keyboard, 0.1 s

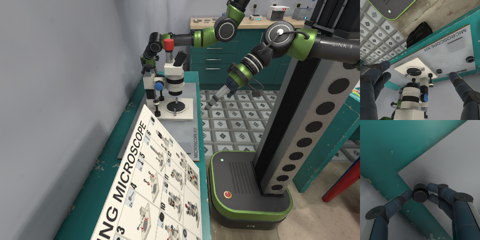R -187 448 966, 0 100 -1, 84 0 -54, 28, tips 0 -23 146, 12 22 147, -12 22 147. L 132 317 523, -37 87 34, -68 0 -73, 109, tips 0 64 145, 12 -63 147, -12 -63 147. Base. Camera 1279, -1 62 79, 100 2 0

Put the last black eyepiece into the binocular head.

R> x19 thumb 0 -4 0 index 0 7 0 middle 0 7 0
